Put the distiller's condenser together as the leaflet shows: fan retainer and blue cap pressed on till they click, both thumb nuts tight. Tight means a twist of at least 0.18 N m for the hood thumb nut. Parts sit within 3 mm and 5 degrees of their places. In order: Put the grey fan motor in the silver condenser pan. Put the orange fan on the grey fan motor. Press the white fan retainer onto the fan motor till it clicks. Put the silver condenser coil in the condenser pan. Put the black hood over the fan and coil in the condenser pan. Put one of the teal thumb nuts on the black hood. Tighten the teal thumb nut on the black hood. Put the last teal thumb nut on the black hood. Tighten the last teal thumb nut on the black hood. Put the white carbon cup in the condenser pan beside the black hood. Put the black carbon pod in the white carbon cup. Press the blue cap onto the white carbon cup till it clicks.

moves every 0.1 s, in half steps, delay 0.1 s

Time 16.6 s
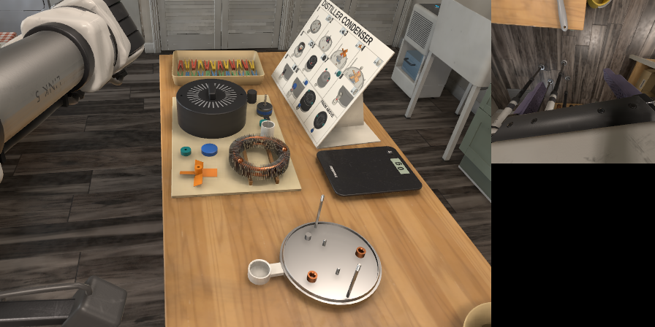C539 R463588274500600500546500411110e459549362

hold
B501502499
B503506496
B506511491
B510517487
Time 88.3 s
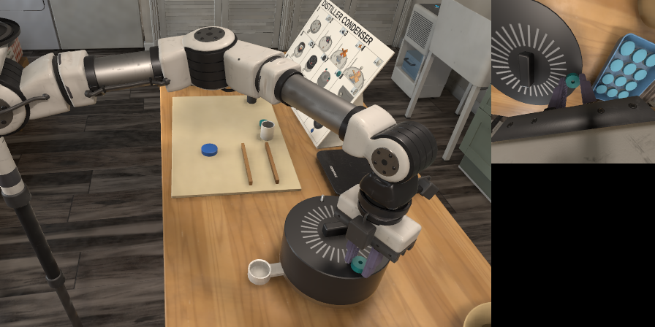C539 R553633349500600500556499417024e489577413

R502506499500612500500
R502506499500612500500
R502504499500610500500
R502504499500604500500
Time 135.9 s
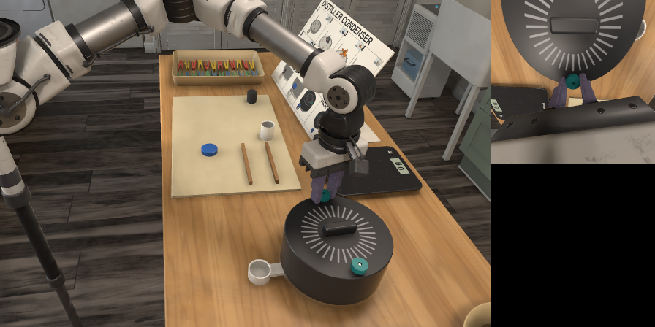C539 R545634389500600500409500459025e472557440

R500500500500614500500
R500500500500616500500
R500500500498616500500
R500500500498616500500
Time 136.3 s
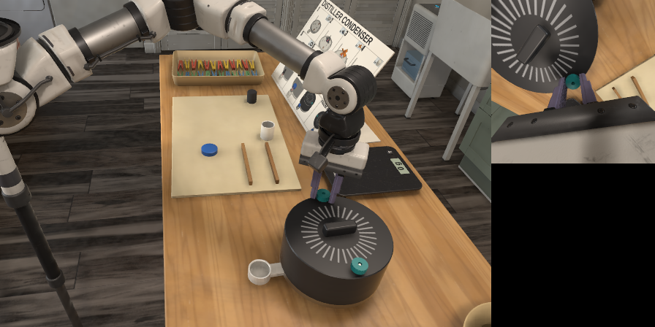C539 R545634390500600500409500541025e473562442

R500500500500616500500
R500500500500618500500
R500500500498618500500
R500500500498616500500
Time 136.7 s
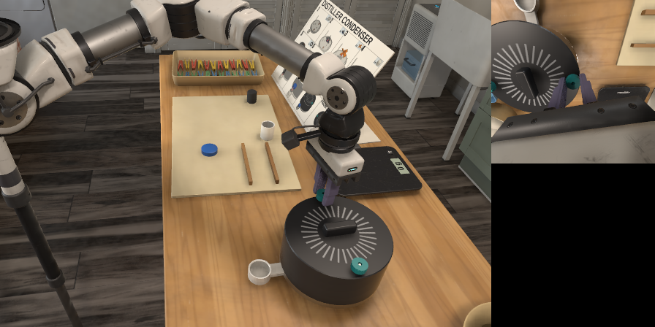C539 R545634390500600501473499596025e473566443

R500498500500616500500
R500498500500616500500
R500498500498616501500
R500498500500616502500
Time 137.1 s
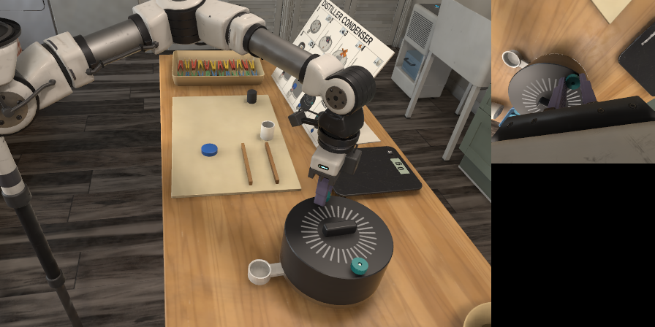C539 R545634390500600500556499583025e473570444

R500498500500616500500
R500498500500616502500
R500498500500618502500
R500498500500618500500
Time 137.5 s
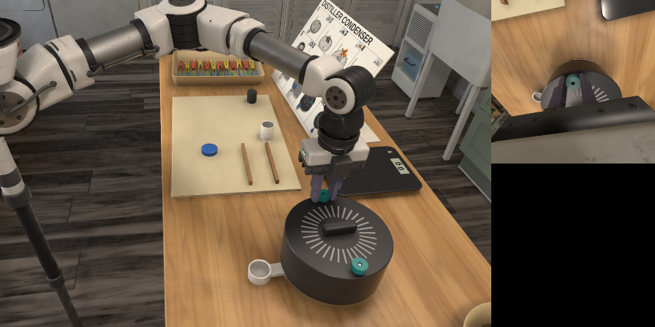C539 R545634390500600500599500511025e474573445

R500498500500616500500
R500498500500616502500
R500498500500616502500
R500498498500616500500
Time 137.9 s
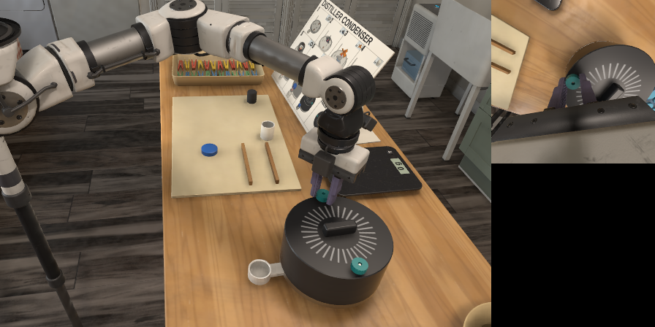C539 R545634390500600500573500431025e474576446

R500498498500618500500
R500498500500618500500
R502498500500616500500
R502498499500608500500
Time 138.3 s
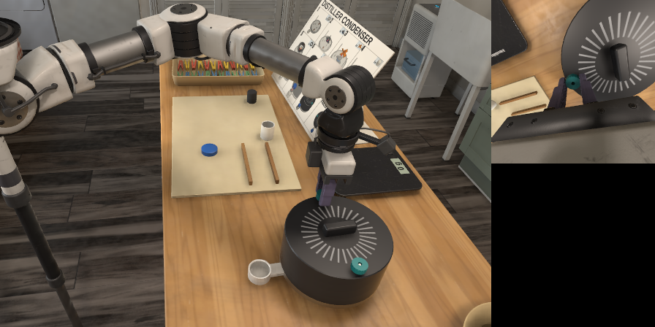C539 R544634390500600500494500400025e474578446

R500498498500568500500
R500498498500526500500
hold
hold
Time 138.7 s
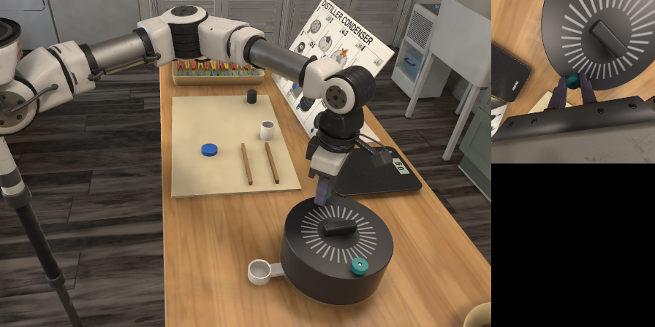C539 R544634390500600500454500411025e474579446

R500498498500498500515
R500498498500498500510
hold
R500498498500500500500
R500500500
hold
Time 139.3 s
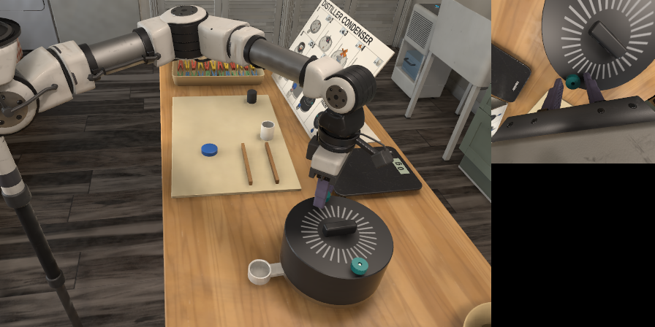C539 R545634389500600500454500411040e474579446

R500502500500492500500
R500500500500452500500
R500500500500408500500
R500500500500386500500
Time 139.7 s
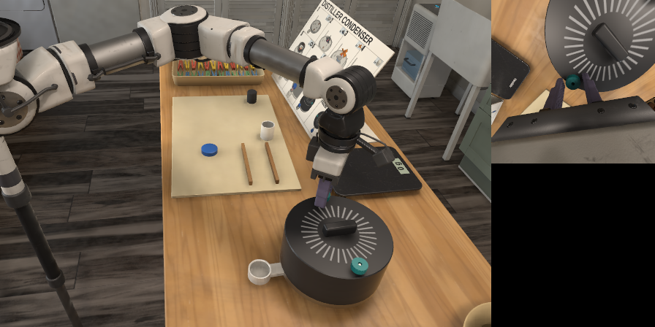C539 R545634389500600500468500405035e474579446

R500500500500382500500
R500500500500382500500e500498500
R500500500500384500500
R500500500500384500500
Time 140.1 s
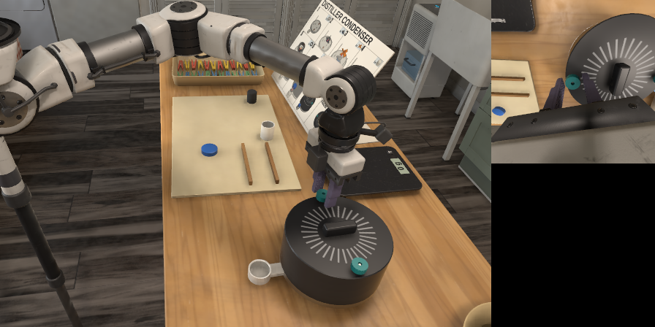C539 R545634389500600500551500414035e474577445

R500500500500382500500
R500500500500382500500
R500500500500384500500
R500500500500384500500
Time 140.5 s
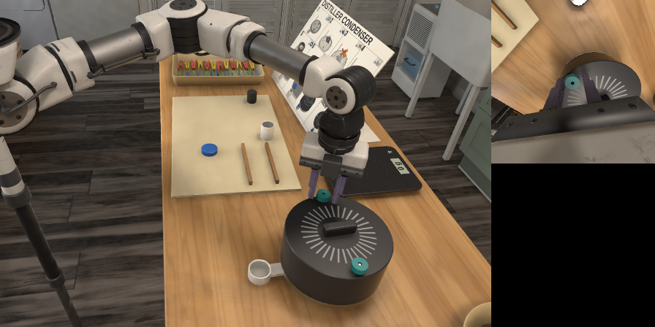C539 R545634389500600500599500484035e474575445

R500500500500382500500
R500500500500382500500
R500500500500384500500
R500500500500384500500
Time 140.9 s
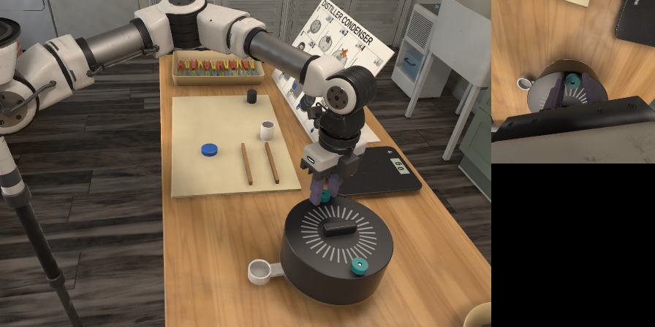C539 R545634389500600500576500565035e474572445

R498500500500382500500
R500500500500382500500
R500500500500384500500
R500500500500384500500
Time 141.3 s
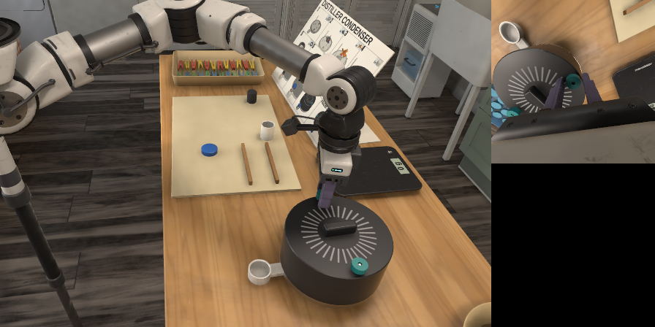C539 R545634389500600500499500600035e474569444

R500500500502382500500
R500500500502382500500
R500498502500384500500
R500500502500384500500
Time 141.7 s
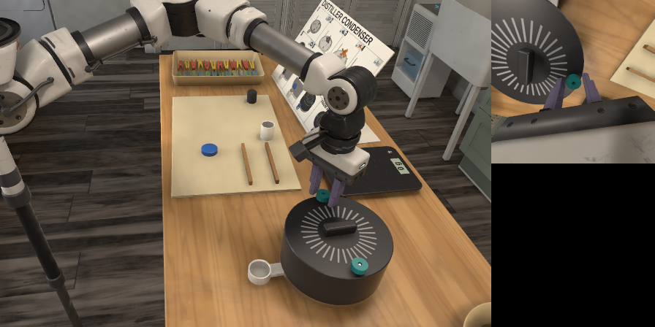C539 R545634389500600500423500563035e473565442

R500500502500382500500
R500500498500382500500
R500500500502392500465
R500500500502432500500
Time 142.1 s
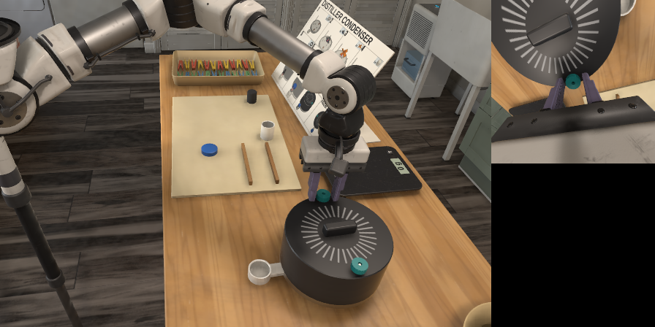C539 R545634390500600500402500481035e473560441

R500500500500474500500
hold
R500500500
hold
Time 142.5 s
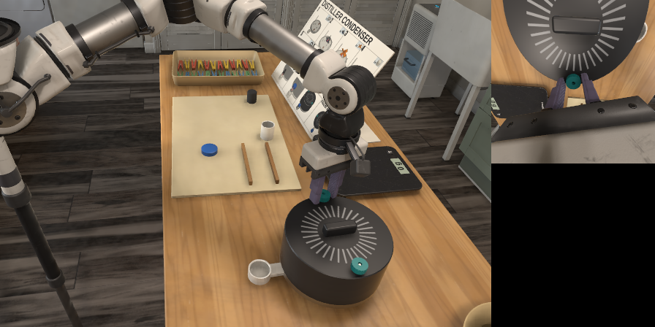C539 R545634390500600500412500452026e473558440

hold
hold
R500500500500550500500
R500500500500598500500
R500500500500616500500
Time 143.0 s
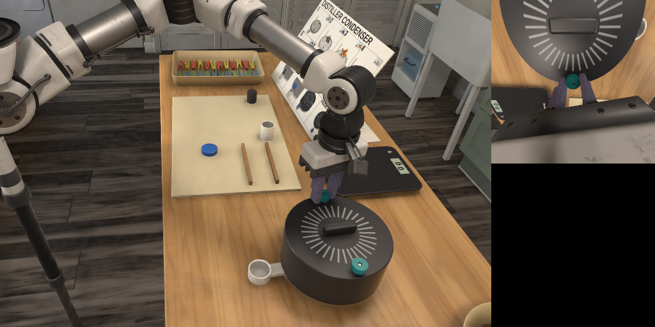C539 R545634390500600500406500465025e473559440

R500500500498616500500
R500500500498616500500
R500500500500618500500
R500500500500618500500
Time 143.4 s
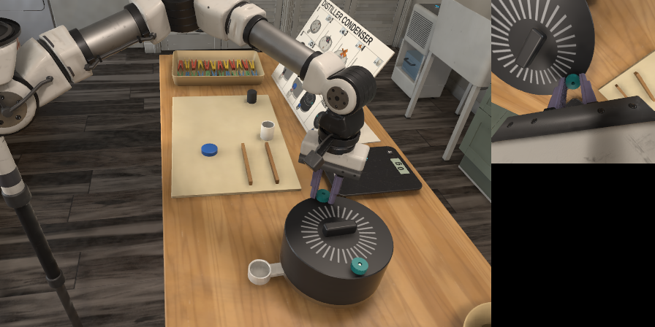C539 R545634390500600500413500549025e473564442

R500500500498616500500
R500500500500616500500
R500500500500618502500
R500500500498618501500
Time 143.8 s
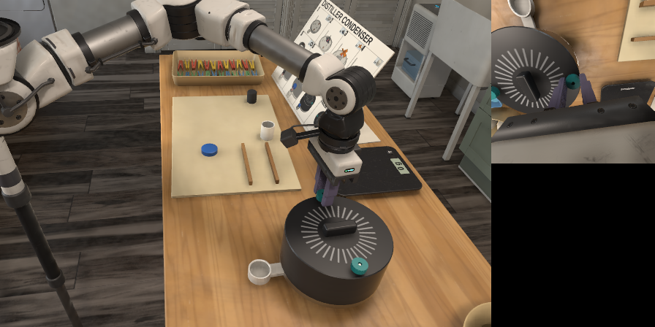C539 R545634390500600501481499598025e473568444

R500498500500618500500
R500498500500618500500
R500498500500616502500
R500498500500616502500
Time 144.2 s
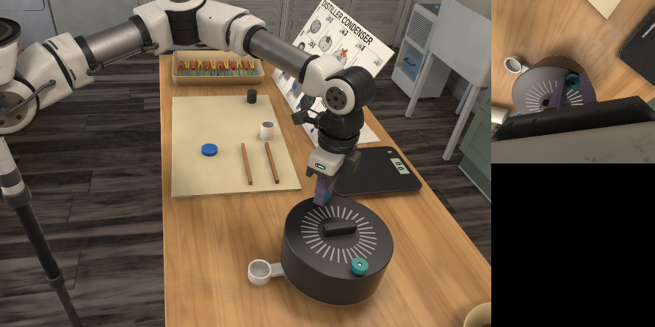C539 R545634390500600500564499577025e474571445

R500498500500618502500
R500498500500618502500
R500498500500618502500
R500498500500618502500
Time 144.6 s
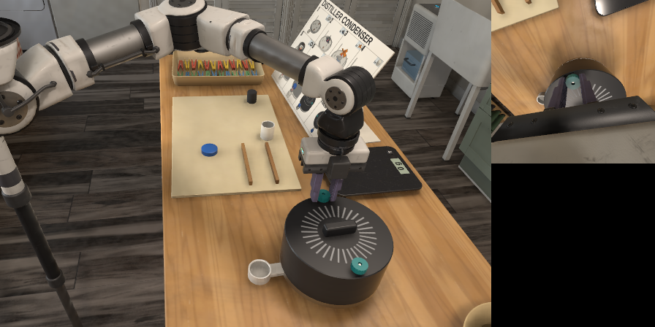C539 R545635390501600500600499501025e474574445

R500498500500616502500
R500498500500616502500
R500498500500618502500
R502498500500618500500
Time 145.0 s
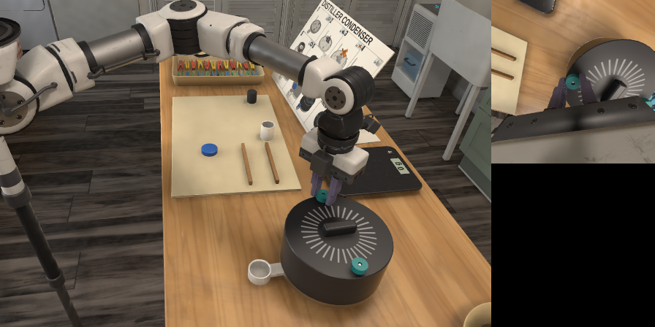C539 R544635390501600500565500424025e474577446

R502498499500618500500
R502498499500616500500
R500498498500608500500
R500498498500570500500
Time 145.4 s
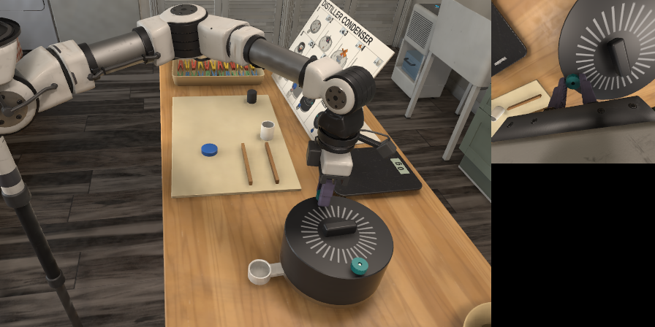C539 R544635390500600500483500401025e474579446

hold
R502498499500504500500
hold
hold
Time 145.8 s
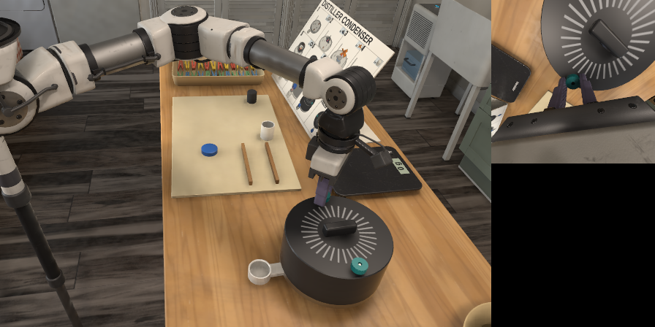C539 R545635390500600500454500411025e474579446

R500500500500500500500
hold
hold
hold
R500500500500500500515
R500500500500500500510
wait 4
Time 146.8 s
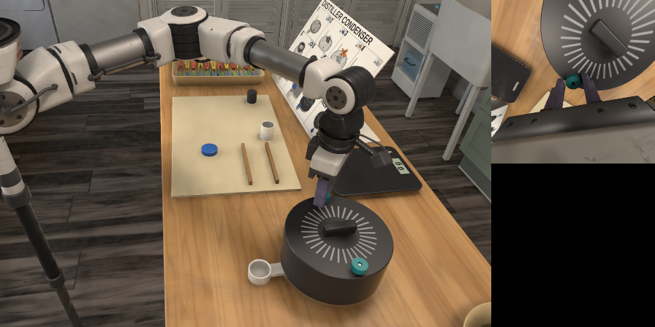C539 R545635390500600500454500411038e474579446

R500500500500496500500
R500498500500460500500
R500498498500414500500
R500498498500388500500
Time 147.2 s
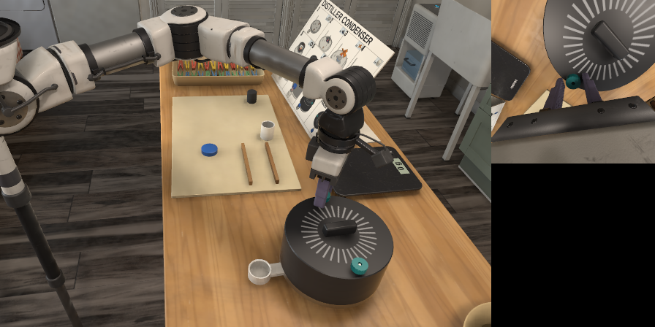C539 R545634390500600500464500407035e474579446

R500500500500382500500
R500500500500382500500
R500500500500382500500
R500500500500382500500
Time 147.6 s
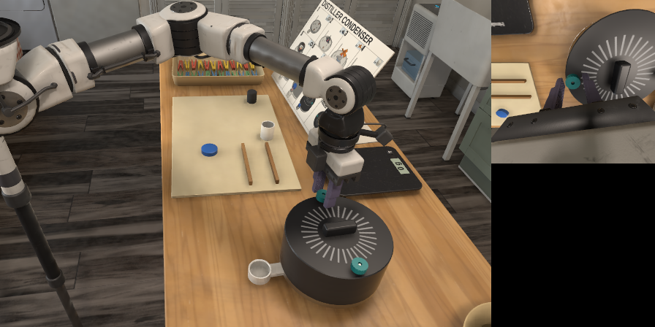C539 R545634390500600500547500412035e474577445

R500500500500382500500
R500500500500382500500
R500500500500382500500
R500500500500382500500
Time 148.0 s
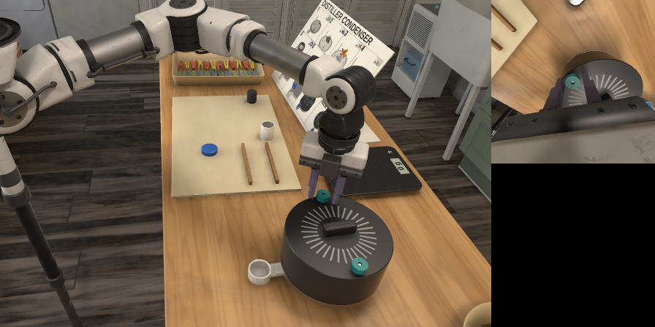C539 R545634390500600500598500480035e474574445

R500500500500382500500
R500500500500382500500
R500500500500384500500
R500498500500384500500
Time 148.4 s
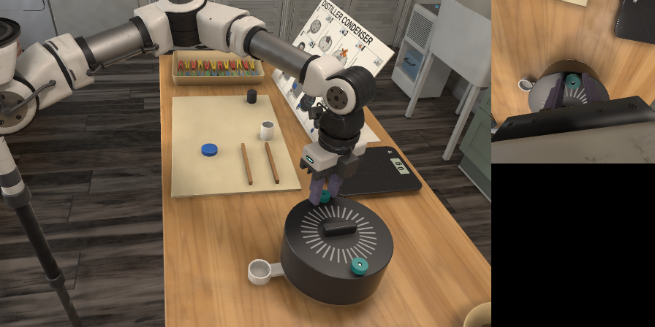C539 R545634390500600500578500563035e474571444

R500500500500382500500
R500500500500382500500
R500500500500382500500
R500500500500382500500
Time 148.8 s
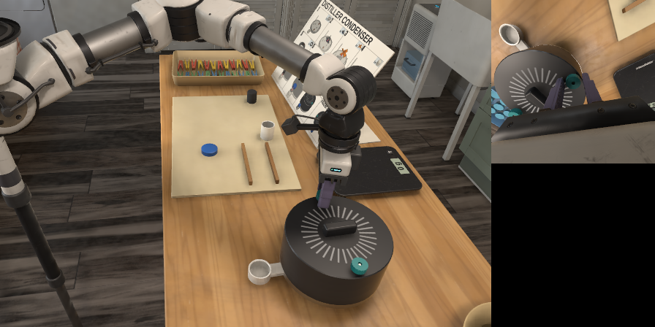C539 R545634389500600500502500600035e473568444

R498500500502382500500
R500500500502382500500
R500500500500382500500
R500500502500382500500
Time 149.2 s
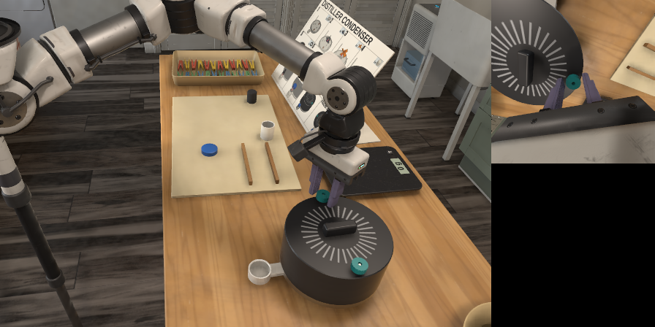C539 R545634389500600500424500565035e473563442

R500500502500382500500
R500500500500382500500
R500500500502386500465
R500498498500422500500
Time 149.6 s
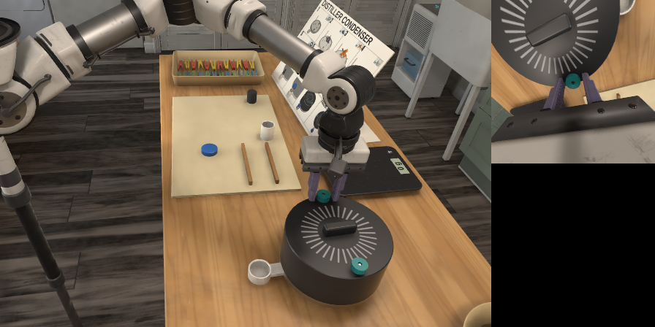C539 R545634390500600500402500483035e472558440

R500500500500468500500
hold
hold
hold
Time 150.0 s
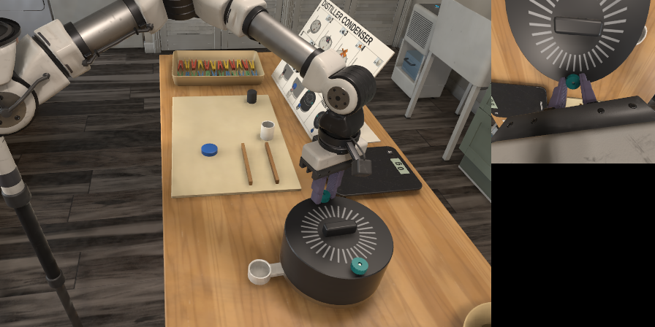C539 R545634389500600500413500450024e472556439

R500502502500548500500
R500502502500598500500
R500500502500618500500
R500500500500618500500
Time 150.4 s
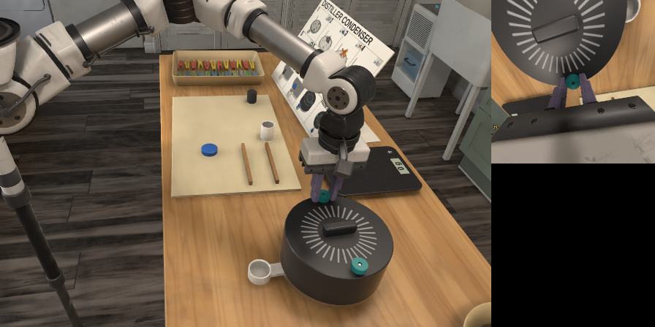C539 R545634389500600500400500493024e472558440

R500500500500618500500
R500500500500618500500
R502500500500618500500
R502500500500618500500
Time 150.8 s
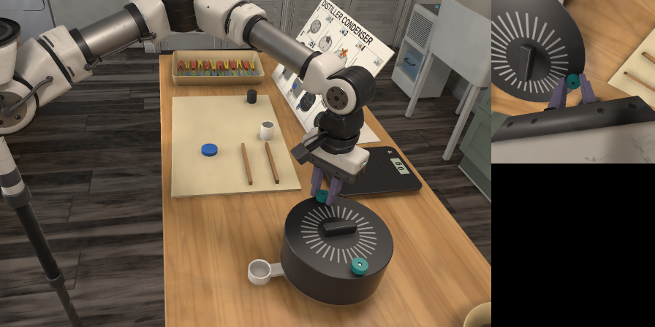C539 R544634389500600500431500573024e473563442

R502500500500618500500
R502500500500616500500
R502500500500616500500
R502500500500618502500
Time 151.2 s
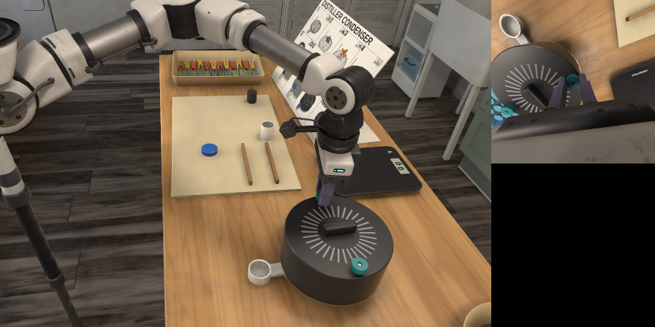C539 R544634390500600500511500599024e473567444

R502500499500618502500
R502500499500618500500
R502500499498618500500
R502500499498618500500
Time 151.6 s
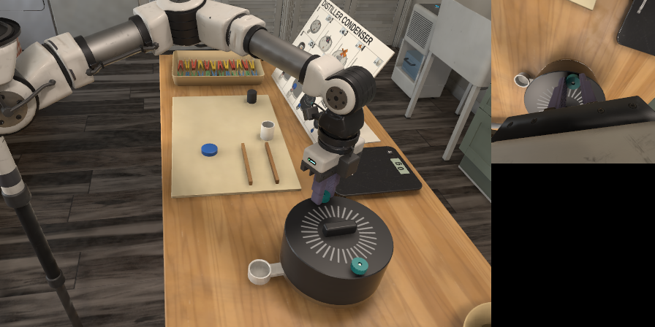C539 R544634390500600501584500555024e474571444

R500500498498618500500
R500500498498618500500
R500500498500618502500
R500500498500618502500
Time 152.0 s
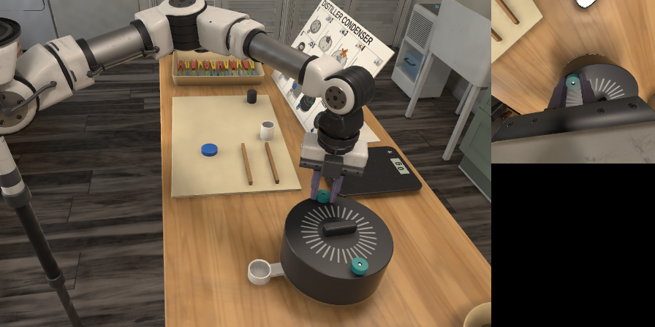C539 R545634390500600500596500470024e474574445

R500500498500618502500
R500500498500618502500
R500500498500618502500
R500500498500618500500
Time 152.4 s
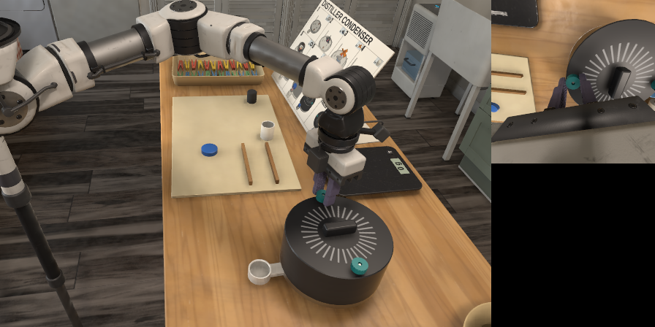C539 R545634390500600500538500408024e474577446

R500500498500618500500
R500500500500610500500
R500500500500568500500
R500500500500524500500
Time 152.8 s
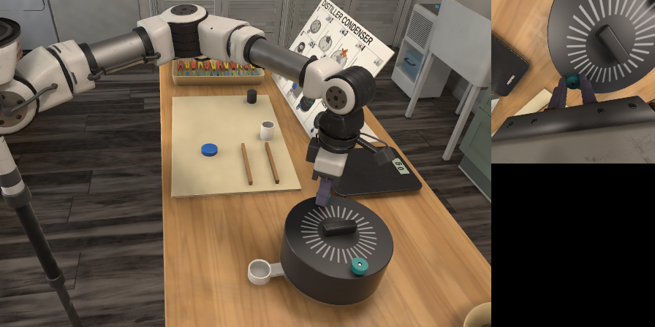C539 R545635390500600500459500409024e474579446

R500500500500504500500
hold
R500500500500500500515
R500500500500500500510
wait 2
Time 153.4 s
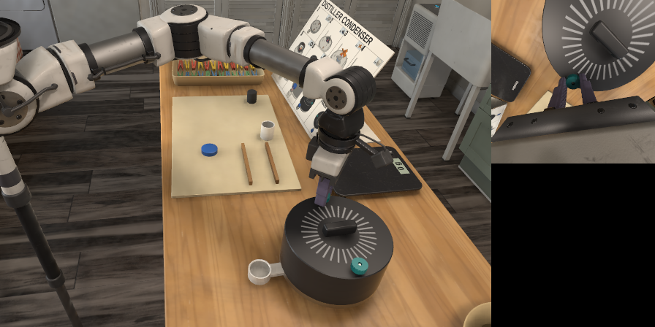C539 R545635390500600500455500411024e474579446

hold
hold
R500500500500492500500
R500500500500454500500
